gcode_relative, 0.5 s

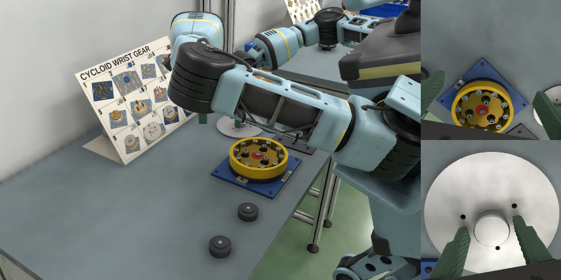R 550 -163 29, -1 0 -100, 24 -97 0, 54. L 515 119 214, 0 0 -100, 55 -83 0, 110. Base. Camera 12 855 688, 46 -70 -54, -84 -54 0

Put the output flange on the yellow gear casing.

T1 G91 G1 X0.0 Y0.0 Z-4.8
T2 G91 G1 X5.7 Y3.1 Z3.1 A0.1 B-0.1 C3.5 S109.5
